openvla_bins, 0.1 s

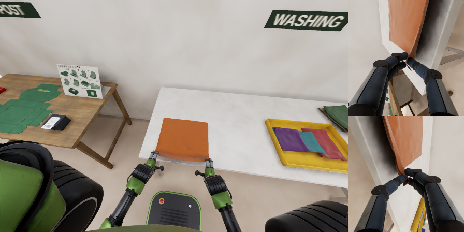R 218 296 780, 15 -39 91, 8 -91 -40, 0, tips 0 -6 146, 12 6 147, -12 6 148. L -123 257 811, 15 -39 91, -8 91 40, 0, tips 0 9 147, 12 -4 148, -12 -6 148. Base. Head 8 52. Camera 861, 0 -62 -79

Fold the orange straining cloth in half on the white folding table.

128 123 128 128 128 128 0 128 128 128 128 128 128 128 128 128 129 123 128 127 128 128 0 128 128 128 128 128 128 128 128 128 128 128 128 128 128
